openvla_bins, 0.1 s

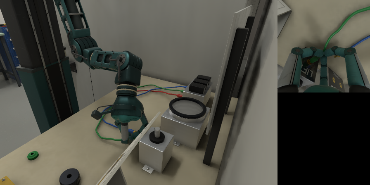R -24 152 552, 9 90 43, 20 -44 88, 4, tips 0 -10 136, 9 5 136, -9 5 136. Base. Camera 429, -1 -88 -48

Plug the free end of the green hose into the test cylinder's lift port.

129 128 128 128 128 128 0 128 124 131 132 131 132 123 131 132 128 128 128
